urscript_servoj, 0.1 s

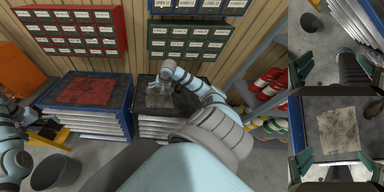R joints 12 62 123 57 -108 78, 346 -413 144, 23 -16 -96, -77 -63 -8, 120. L joints 65 0 45 0 -110 0, 551 212 130, 0 0 -100, 0 -100 0, 120. Torso joints 491. Camera 78 -50 609, 50 -42 -76, -65 -76 0
servoj([0.2043, 1.0880, 2.1552, 0.9941, -1.8841, 1.3602]) # right
rq_move(0) # right
servoj([1.1399, -0.0007, 0.7869, -0.0008, -1.9266, -0.0001]) # left
rq_move(0) # left
set_torso([0.491])

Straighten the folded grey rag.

servoj([0.3230, 0.8262, 1.9579, 0.7066, -1.9500, 1.0515]) # right
rq_move(60) # right
servoj([1.1443, 0.0005, 0.7750, 0.0002, -1.9202, -0.0005]) # left
